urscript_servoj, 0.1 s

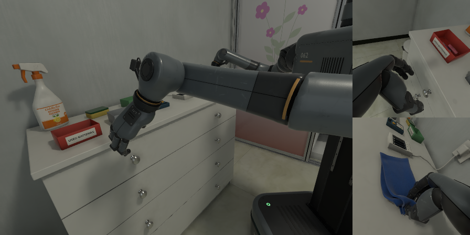R joints -25 61 49 107 84 -83 -21, 385 -599 180, 0 0 -100, 98 20 0, 10, tips 17 36 122, 25 62 124, 6 64 124, -14 61 121. L joints 63 53 -53 91 62 -65 108, 729 131 193, 15 -68 -72, -72 -57 38, 65, tips 16 -6 124, 27 -87 124, 6 -88 124, -16 -88 121. Torso joints 475. Camera 569 549 390, 6 -93 -35, -100 -2 -9
servoj([-0.4322, 1.0659, 0.8536, 1.8678, 1.4747, -1.4501, -0.3746]) # right
rq_move(228) # right
set_thumb([0.017, 0.036, 0.122]) # right
set_index([0.025, 0.062, 0.124]) # right
set_middle([0.006, 0.064, 0.124]) # right
set_ring([-0.014, 0.061, 0.121]) # right
servoj([1.0968, 0.9334, -0.9316, 1.5855, 1.0904, -1.1261, 1.8821]) # left
rq_move(82) # left
set_thumb([0.016, -0.006, 0.124]) # left
set_index([0.027, -0.087, 0.124]) # left
set_middle([0.006, -0.088, 0.124]) # left
set_ring([-0.016, -0.088, 0.121]) # left
set_torso([0.475])

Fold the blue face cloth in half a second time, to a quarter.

servoj([-0.3992, 1.1074, 0.8504, 1.8310, 1.5382, -1.4959, -0.4375]) # right
rq_move(255) # right
set_thumb([0.017, 0.041, 0.120]) # right
set_index([0.025, 0.058, 0.123]) # right
set_middle([0.006, 0.061, 0.123]) # right
set_ring([-0.014, 0.059, 0.121]) # right
servoj([1.0175, 0.8666, -0.9539, 1.5304, 1.0064, -1.0195, 2.0012]) # left
rq_move(95) # left
set_thumb([0.016, -0.007, 0.124]) # left
set_index([0.027, -0.087, 0.125]) # left
set_middle([0.006, -0.087, 0.124]) # left
set_ring([-0.017, -0.087, 0.121]) # left
set_torso([0.480])
